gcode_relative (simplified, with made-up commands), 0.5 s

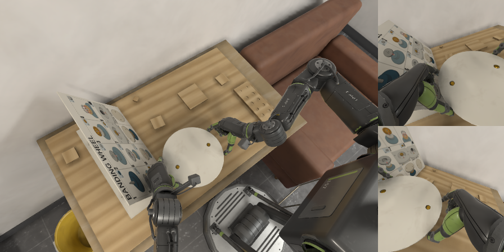R 430 33 132, 7 37 -92, 99 -17 1, 63, tips 17 -9 122, 18 95 126, 6 43 75, -10 40 66, -21 39 60. L 459 240 132, -3 -39 -92, -100 9 -1, 71, tips 15 11 122, 17 -106 124, 6 -43 74, -10 -40 67, -21 -39 60. Base. Camera 334 353 904, 24 -33 -91, -69 -72 8

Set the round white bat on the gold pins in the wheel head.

T1 G91 G1 X-23.8 Y-37.2 Z41.0 A0.0 B0.0 C0.0 S70.9
T1 M100 (thumb) -3.2 -3.7 0.2
T1 M100 (index) -3.2 11.7 -3.1
T2 G91 G1 X-0.8 Y8.7 Z27.7 A0.0 B0.0 C0.0 S70.4
T2 M100 (thumb) -0.6 1.6 -0.4
T2 M100 (index) -1.5 1.4 1.1
